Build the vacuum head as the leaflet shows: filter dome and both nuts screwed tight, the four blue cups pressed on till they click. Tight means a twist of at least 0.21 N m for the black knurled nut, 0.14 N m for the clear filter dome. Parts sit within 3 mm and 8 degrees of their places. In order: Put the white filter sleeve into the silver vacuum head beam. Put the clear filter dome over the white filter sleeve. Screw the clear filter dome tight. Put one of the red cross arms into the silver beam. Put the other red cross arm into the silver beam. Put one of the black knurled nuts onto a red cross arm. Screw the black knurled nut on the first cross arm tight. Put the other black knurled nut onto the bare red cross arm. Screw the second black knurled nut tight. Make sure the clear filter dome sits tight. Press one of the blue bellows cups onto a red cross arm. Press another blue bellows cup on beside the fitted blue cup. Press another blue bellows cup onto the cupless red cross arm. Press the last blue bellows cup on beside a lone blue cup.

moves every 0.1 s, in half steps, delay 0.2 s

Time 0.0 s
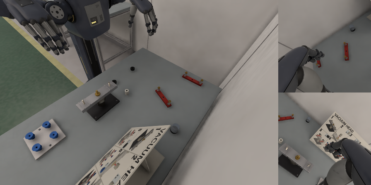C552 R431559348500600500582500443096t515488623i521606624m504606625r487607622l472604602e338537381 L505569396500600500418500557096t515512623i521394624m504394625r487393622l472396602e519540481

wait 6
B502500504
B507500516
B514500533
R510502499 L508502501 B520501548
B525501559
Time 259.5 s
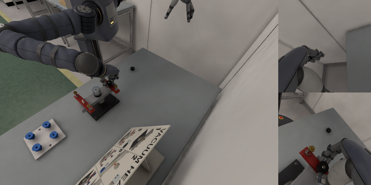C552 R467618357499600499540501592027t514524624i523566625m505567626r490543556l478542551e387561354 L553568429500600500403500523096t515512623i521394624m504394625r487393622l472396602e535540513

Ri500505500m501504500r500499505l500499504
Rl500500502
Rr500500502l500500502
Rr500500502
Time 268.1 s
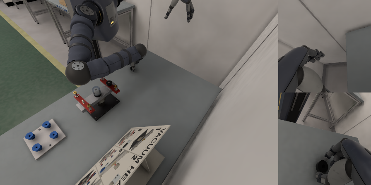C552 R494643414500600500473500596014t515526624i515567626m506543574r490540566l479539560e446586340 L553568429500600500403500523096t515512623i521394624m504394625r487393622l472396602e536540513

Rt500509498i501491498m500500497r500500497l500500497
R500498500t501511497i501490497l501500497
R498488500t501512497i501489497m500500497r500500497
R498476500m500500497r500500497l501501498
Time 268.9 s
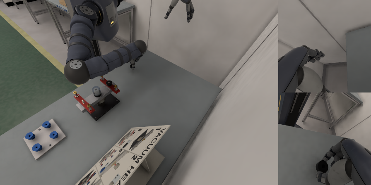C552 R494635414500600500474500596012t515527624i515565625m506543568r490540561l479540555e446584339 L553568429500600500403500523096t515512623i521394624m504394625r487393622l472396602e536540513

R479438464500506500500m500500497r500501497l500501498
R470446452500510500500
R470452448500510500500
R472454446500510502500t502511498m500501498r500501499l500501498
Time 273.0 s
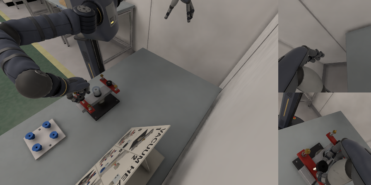C552 R443611329500600500533500594013t515528624i515565625m506545562r490543556l478541551e382561357 L553568429500600500403500523096t515512623i521394624m504394625r487393622l472396602e536540513

R500504502
hold
R502502500
hold
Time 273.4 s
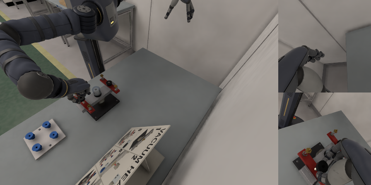C552 R443612329500600500533500594013t515528624i515565625m506545562r490543556l478541551e382561358 L553568429500600500403500523096t515512623i521394624m504394625r487393622l472396602e536540513

R502502500
hold
R500500502
R500500502
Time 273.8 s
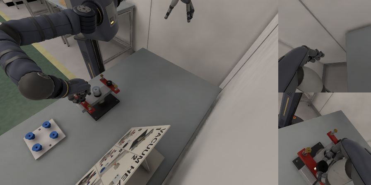C552 R443613329500600500533500594013t515528624i515565625m506545562r490543556l478541551e382561357 L553568429500600500403500523096t515512623i521394624m504394625r487393622l472396602e536540513

hold
hold
R498500500
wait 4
R500500502
R500502502
hold
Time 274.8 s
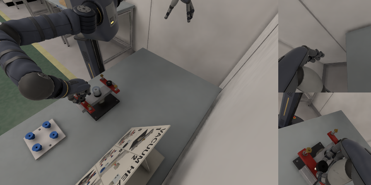C552 R443613329500600500533500594013t515528624i515565625m506545562r490543556l478541551e382561358 L553568429500600500403500523096t515512623i521394624m504394625r487393622l472396602e536540513

R500502502
R500502502
R500502500
R500502500
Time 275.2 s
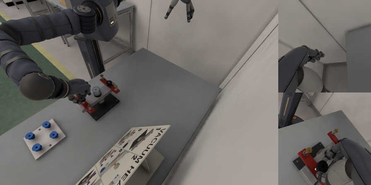C552 R443613329500600500533500594013t515528624i515565625m506545562r490543556l478541551e382561358 L553568429500600500403500523096t515512623i521394624m504394625r487393622l472396602e536540513

R500504500
hold
R500502500
R500502500t502511497
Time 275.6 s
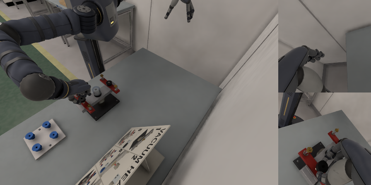C552 R443614329500600500533500594013t515528624i515565625m506545562r490543556l478541551e382561358 L553568429500600500403500523096t515512623i521394624m504394625r487393622l472396602e536540513

R500502500
R498502500
hold
R500500500
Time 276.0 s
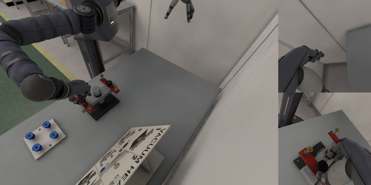C552 R443615329500600500533500594013t515528624i515566625m506545562r490543556l478541551e382562357 L553568429500600500403500523096t515512623i521394624m504394625r487393622l472396602e536540513

hold
hold
hold
R502502502
hold
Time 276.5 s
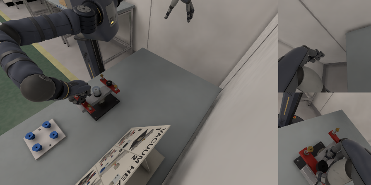C552 R443615329500600500533500594013t516528624i515566625m506545562r490543556l478541551e382562357 L553568429500600500403500523096t515512623i521394624m504394625r487393622l472396602e536540513

hold
R500502500
hold
R500502500
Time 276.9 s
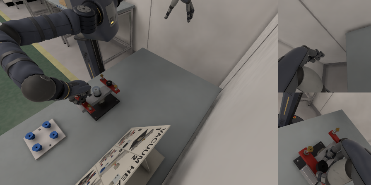C552 R443615329500600500533500594013t516528624i515566625m506545562r490543556l478541551e382562357 L553568429500600500403500523096t515512623i521394624m504394625r487393622l472396602e536540513

R500502500
R500502500
R498502500
R498502500
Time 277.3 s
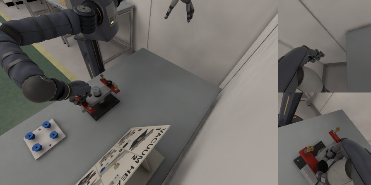C552 R443616329500600500533500594013t516528624i515566625m506545562r490543556l478541551e382562357 L553568429500600500403500523096t515512623i521394624m504394625r487393622l472396602e536540513

R500504500
hold
R502502500
hold
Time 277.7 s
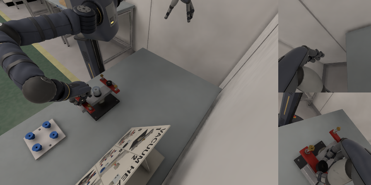C552 R443617329500600500533500594013t516528624i515566625m506545562r490543556l478541551e382562357 L553568429500600500403500523096t515512623i521394624m504394625r487393622l472396602e536540513

R500500500
R500502500
R498502500
R498504500
hold
R500500500
hold
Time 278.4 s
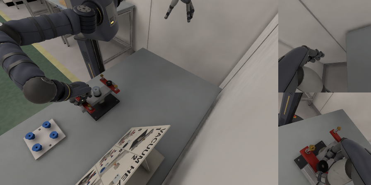C552 R443617329500600500533500594013t516528624i515566625m506545562r490543556l478541551e382562357 L553568429500600500403500523096t515512623i521394624m504394625r487393622l472396602e536540513

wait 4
Rt500510498i501491498m500500501
Rt500499500i500501500m500500502r500500501l500500501
Rt500495500i500505500r500499502l500499502
Rt496496500i504504500m500500503r500499503
Rt489499500i510501500l501499502
Rt485505500i515495500m500500502r500500502l501500502
Rt486508500i514493500m500500502r500500502
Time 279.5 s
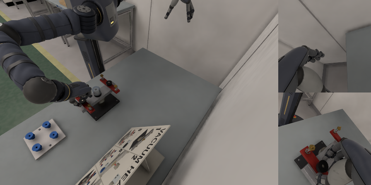C552 R443617329500600500533500594019t511524624i519570625m506545566r490542559l478540553e382562357 L553568429500600500403500523096t515512623i521394624m504394625r487393622l472396602e536540513

Rt494509500i507492500
Rt502510499i499490498l500500501
Rt508512499i494488497m500500501r500500501
Rt510508500i493491498
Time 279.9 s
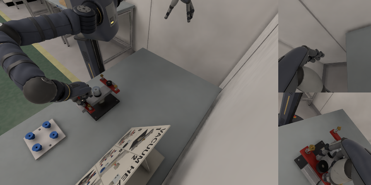C552 R443617329500600500533500594005t500533624i532561625m506545567r490542561l478541554e382562357 L553568429500600500403500523096t515512623i521394624m504394625r487393622l472396602e536540513

Rt509506500i494492498
Rt510506499i494492497
Rt510506498i494492496
Rt511507498i493492497m500500501l501500501
